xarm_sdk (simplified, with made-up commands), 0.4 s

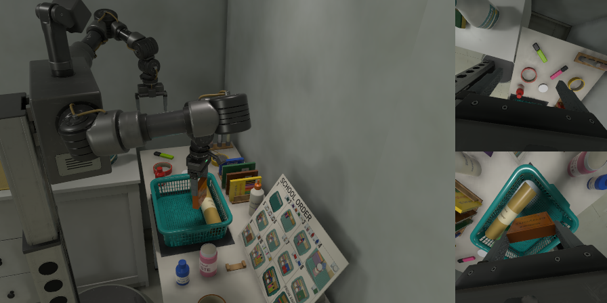R 422 -172 1057, 0 -1 -100, -67 -74 1, 87. L 401 380 1121, 0 0 -100, 100 -10 0, 110. Base. Camera 37 -1157 1820, 38 77 -51, 91 -42 4
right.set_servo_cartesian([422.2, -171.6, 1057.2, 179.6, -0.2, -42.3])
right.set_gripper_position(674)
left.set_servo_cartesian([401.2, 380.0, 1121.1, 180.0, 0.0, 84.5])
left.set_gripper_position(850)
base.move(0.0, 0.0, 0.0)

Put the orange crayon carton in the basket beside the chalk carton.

right.set_servo_cartesian([437.0, -68.5, 1053.3, 180.3, 0.1, -21.4])
right.set_gripper_position(585)
left.set_servo_cartesian([400.9, 379.7, 1121.8, 179.9, 0.1, 84.5])
